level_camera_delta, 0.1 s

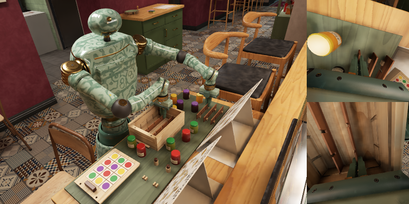R 7 767 1017, 0 100 0, -79 0 62, 4. L 295 775 1120, 0 100 0, 79 0 -62, 4. Base. Camera 813, -4 55 84, 100 7 0

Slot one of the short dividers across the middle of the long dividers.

R499500501500500500513 L495467498500495500496 B500500500
